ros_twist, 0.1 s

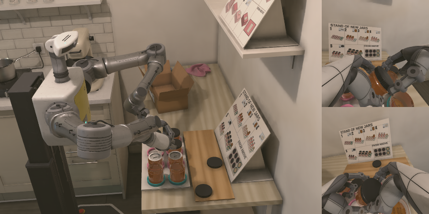R 482 -126 177, -10 70 -71, 95 -15 -28, 65, tips 12 11 134, 26 93 135, 7 92 135, -11 46 60. L 480 -95 153, 8 -64 -77, -99 -13 0, 62, tips 12 -11 134, 25 -89 135, 7 -90 135, -11 -44 66. Base. Camera 539 -1391 1101, -3 86 -50, 100 1 -5

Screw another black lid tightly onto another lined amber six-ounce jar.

right_twist: {linear: {x: 0.000, y: 0.000, z: 0.000}, angular: {x: -0.18, y: 1.29, z: -1.26}}
right_gripper: {position: 0.050}
right_thumb: {thumb_x: 0.000, thumb_y: 0.000, thumb_z: 0.000}
right_index: {index_x: 0.000, index_y: 0.000, index_z: 0.000}
right_middle: {middle_x: 0.000, middle_y: 0.000, middle_z: 0.000}
right_ring: {ring_x: 0.000, ring_y: 0.000, ring_z: 0.000}
left_twist: {linear: {x: 0.000, y: 0.000, z: 0.000}, angular: {x: 0.00, y: 0.00, z: 0.00}}
left_gripper: {position: 0.047}
left_thumb: {thumb_x: 0.000, thumb_y: 0.000, thumb_z: 0.000}
left_index: {index_x: 0.000, index_y: 0.000, index_z: 0.000}
left_middle: {middle_x: 0.000, middle_y: 0.000, middle_z: 0.000}
left_ring: {ring_x: 0.000, ring_y: -0.005, ring_z: -0.010}
cmd_vel: {linear: {x: 0.000, y: 0.000}, angular: {z: 0.00}}
